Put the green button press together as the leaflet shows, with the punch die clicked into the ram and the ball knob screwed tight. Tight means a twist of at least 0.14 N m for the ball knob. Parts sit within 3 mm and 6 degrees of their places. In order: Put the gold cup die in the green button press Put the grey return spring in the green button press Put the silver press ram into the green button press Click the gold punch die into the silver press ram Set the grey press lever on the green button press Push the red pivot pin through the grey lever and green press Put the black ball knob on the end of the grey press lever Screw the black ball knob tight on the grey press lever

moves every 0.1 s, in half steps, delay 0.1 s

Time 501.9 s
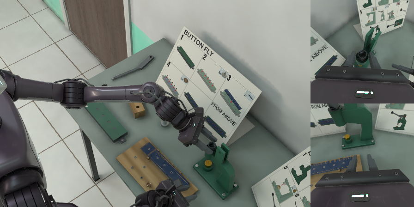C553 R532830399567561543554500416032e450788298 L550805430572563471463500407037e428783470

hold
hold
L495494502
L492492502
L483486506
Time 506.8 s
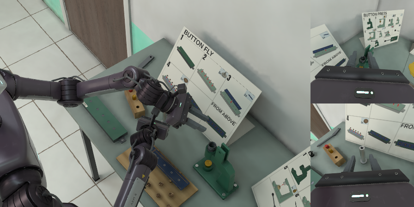C553 R507823474532552579593501463043e464804345 L541778435583551479475500403033e423787475

R509516525499498497500e501502530
R511520534
R511518534
R510514528
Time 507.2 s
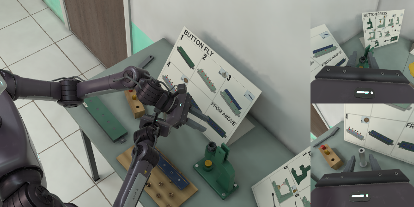C553 R509827480531552579593500464043e465804350 L541778435583551479475500403033e423787475

R505510516
R502504508
R501502503
hold
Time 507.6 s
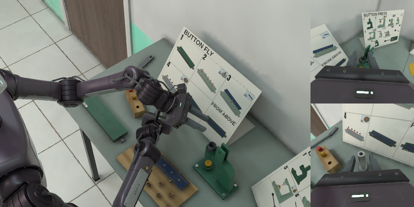C553 R511830483531552579593499463043e465804355 L541778435583551479475500403033e423787475

hold
R497498501500500500460
R498498499500500500460
R498498499500500500460
hold
R497498501500500500463
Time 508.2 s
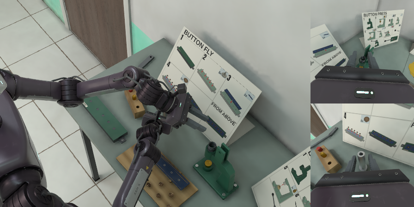C553 R511830483531552579593500464030e465804355 L541778435583551479475500403033e423787475

hold
R498498499
R498492499
R497482498
R496464495
